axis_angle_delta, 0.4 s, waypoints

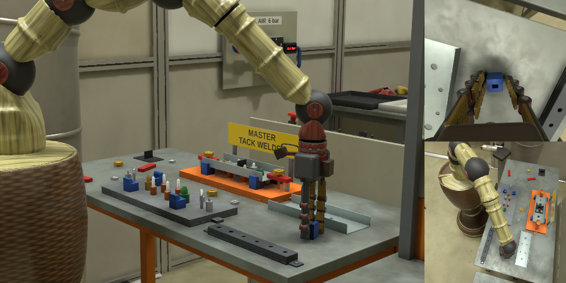R 622 -382 21, 0 0 -100, -86 -51 0, 42. Base. Camera -264 -1592 530, 45 87 -20, 89 -46 0

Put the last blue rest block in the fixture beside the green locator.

position: 0.0 0.1 0.1; rotation: 0.69 0.72 0.02 0.1; gripper: 2.1
